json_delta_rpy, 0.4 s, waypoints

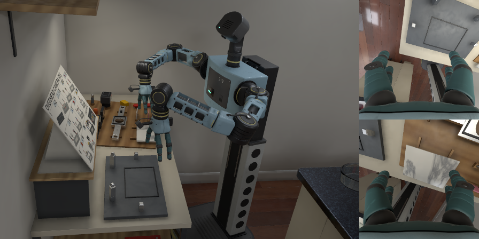R 367 -278 169, 1 25 -97, -6 -97 -25, 112, tips 19 -66 131, 19 66 131, -19 66 131, -19 -66 131. L 517 265 284, 0 0 -100, 0 -100 0, 112, tips 19 66 131, 19 -66 131, -19 -66 131, -19 66 131. Base. Camera 955 1266 978, -41 -79 -46, -91 41 9

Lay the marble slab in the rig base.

{"right": {"position": {"x": -0.9, "y": 0.8, "z": 0.5}, "rotation": {"roll": -0.1, "pitch": 0.0, "yaw": 0.0}, "thumb": {"thumb_x": 0.0, "thumb_y": 0.1, "thumb_z": 0.0}, "index": {"index_x": 0.0, "index_y": 0.3, "index_z": 0.1}, "middle": {"middle_x": 0.0, "middle_y": -0.1, "middle_z": 0.1}, "ring": {"ring_x": 0.0, "ring_y": 0.1, "ring_z": 0.1}}, "left": {"position": {"x": -0.2, "y": 0.4, "z": -0.1}, "rotation": {"roll": -0.1, "pitch": -0.1, "yaw": 0.0}}, "base": {"forward": 12.3, "left": 3.2, "turn_left": -5.1}}
